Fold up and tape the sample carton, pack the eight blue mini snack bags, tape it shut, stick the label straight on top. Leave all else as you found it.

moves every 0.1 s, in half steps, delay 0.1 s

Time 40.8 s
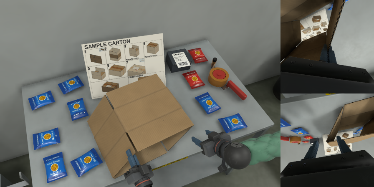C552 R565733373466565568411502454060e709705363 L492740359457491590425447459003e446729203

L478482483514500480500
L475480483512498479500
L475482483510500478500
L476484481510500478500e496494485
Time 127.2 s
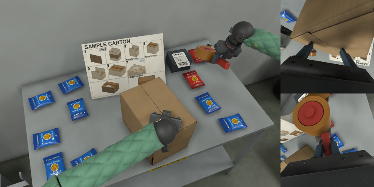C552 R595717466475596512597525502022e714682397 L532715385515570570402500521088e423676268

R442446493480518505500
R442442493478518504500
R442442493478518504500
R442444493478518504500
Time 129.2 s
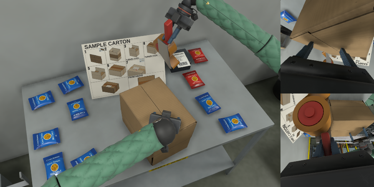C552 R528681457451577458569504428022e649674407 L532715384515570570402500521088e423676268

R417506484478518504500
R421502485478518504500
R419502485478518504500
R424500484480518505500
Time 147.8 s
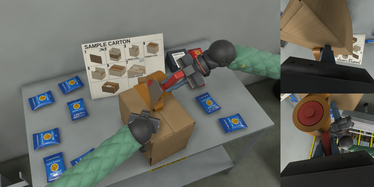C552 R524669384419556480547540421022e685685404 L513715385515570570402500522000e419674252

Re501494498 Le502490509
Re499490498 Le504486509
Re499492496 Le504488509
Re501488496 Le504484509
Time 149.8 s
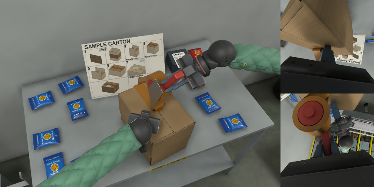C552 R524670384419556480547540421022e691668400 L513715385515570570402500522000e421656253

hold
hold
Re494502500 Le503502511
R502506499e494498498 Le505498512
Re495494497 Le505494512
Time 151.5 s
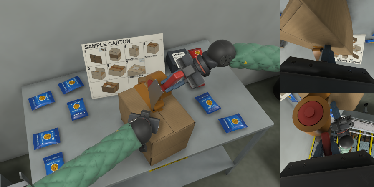C552 R524670384419556480547540421022e693657396 L513715385515570570402500522000e423646253

hold
L503506497
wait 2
R505504495498500499500
R507506489500500500500 L502508499
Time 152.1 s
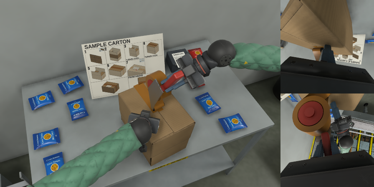C552 R524670384419556480547540421022e693657396 L513715385515570570402500522000e423646253

R511506482500500500500
R514506477502500501500
R515506473502500501500
R515508473502500501500
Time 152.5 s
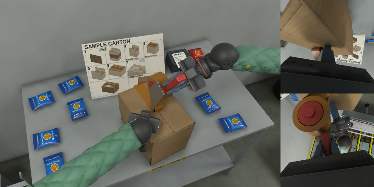C552 R526670381418555482546544423022e696658395 L513715385515570570402500522000e423646253

R516508471502500501500
R517508469502500501500
R517506469502500501500
R516506471502500501500
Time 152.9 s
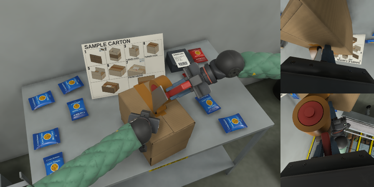C552 R529671376417553485545549425022e699660393 L513715385515570570402500522000e423646253

R516506471502500501500e509504496
R515506473502498501500
R514506473501498502500
R514506471501500502500
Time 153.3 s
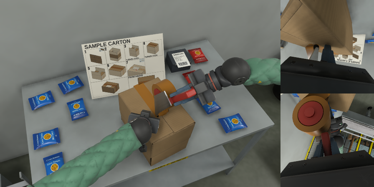C552 R531672371416552487544553427022e702661392 L513715385515570570402500522000e423646253

R517506469502500501500
R516506471502500501500
R516506471504500501500
R516508471503500503500e508508494
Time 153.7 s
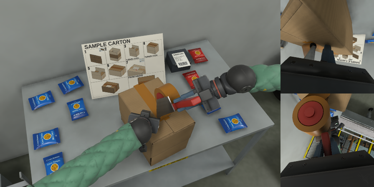C552 R534673365414550489542557430022e705664390 L513715385515570570402500522000e423646253

R517506469501500502500
R516508471502500501500
R516508471502500501500
R515508473504500501500
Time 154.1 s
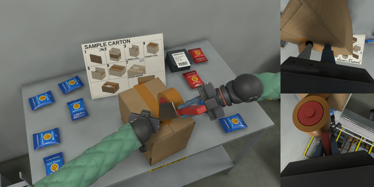C552 R537674360413548492540562432022e708667388 L513715385515570570402500522000e423646253

R515508473502498501500
R515508475502498501500
R515510473503500503500e509508490
R516510471503500503500
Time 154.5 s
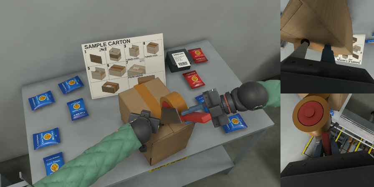C552 R540675355411546494539566436022e710671385 L513715385515570570402500522000e423646253

R516510471502500501500
R516510471502500501500
R516510471502500501500
R517510469502500501500e507538473
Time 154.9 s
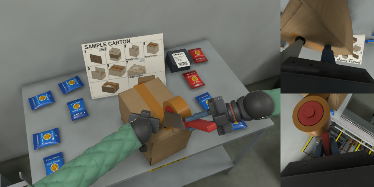C552 R543677350410543497536571439022e713675381 L513715385515570570402500522000e423646253

R517508469500500500500e506542471
R516510471502498501500e506544469
R514510473502498501500e506544469
R515508473501500502500e506540469
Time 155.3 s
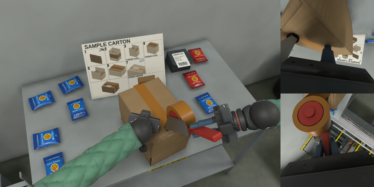C552 R546678345409541498535574443022e715685373 L513715385515570570402500522000e423646253

R515508475500500500500e507530475
R512506478500500500500e506524479
R510504484e501520482
R510502484e500518484
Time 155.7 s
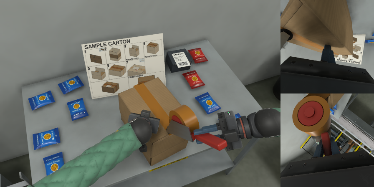C552 R548680341408539500533577445022e717692368 L513715385515570570402500522000e423646253

R510502484495500497500e499514489
R508504486e499506496
R505506489493500496500
R505508491
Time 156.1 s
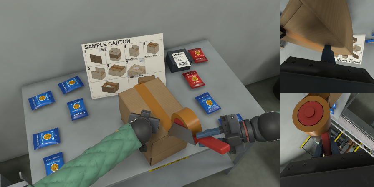C552 R549680339408539500533577446022e718694365 L513715385515570570402500522000e423646253

R504512493
R503516495
R503522497
R503524497
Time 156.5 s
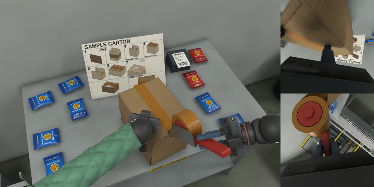C552 R550681337408538499532577445023e719696363 L513715385515570570402500522000e423646254

R502526499
R499530502
R499532502
R502530499e499496504
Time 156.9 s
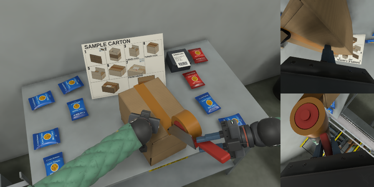C552 R550685337407537499532578446026e720697361 L513715385515570570402500522000e423646254

R502530499
R502530499493500494500
R502530499
R502528499
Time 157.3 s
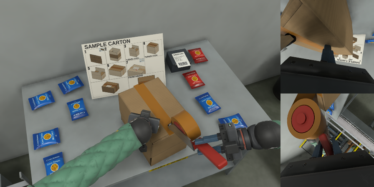C552 R550690337407537499532579447029e722698359 L513715385515570570402500522000e423646254

R502524499
R503522497
R505518497
hold
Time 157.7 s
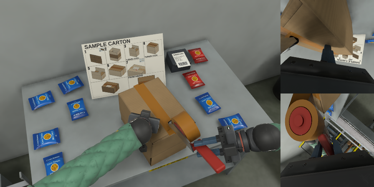C552 R550693337407537499532579448031e722699357 L513715385515570570402500522000e423646254

hold
hold
R502504501
R502498501
R502492499e489488520
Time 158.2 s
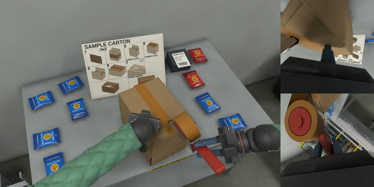C552 R550693337407538499532578447031e722699358 L513715385515570570402500522000e423646254

R502486499e488486522
R502480499e488484522
R502474501495500497500e489486520
R502470499495500497500e489486520 L503506497
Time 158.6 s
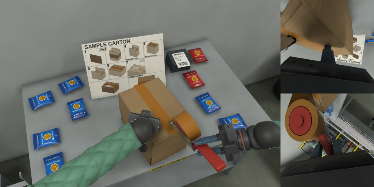C552 R550690337408540499534576445029e721697361 L513715385515570570402500522000e423646253

R501470498e487486519
R501472498e489486520 L503508497
R500474500496500499500e489486520
R500474500e489486520
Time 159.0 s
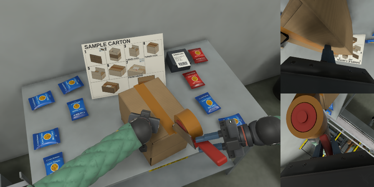C552 R550684338409540498534575444025e719695363 L513715385515570570402500522000e423646253

R500472500494500498500e486486521
R501470498e487486519
R501474498497500497500e487486519
R500474500e487486517
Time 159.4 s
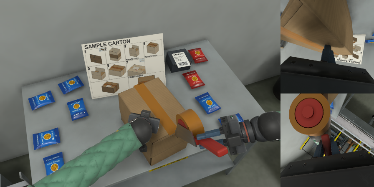C552 R550679338409542497535573442021e716693366 L513715385515570570402500522000e423646253

R501476498500500500500e492488514
R502480499e495492511
R502484499
hold
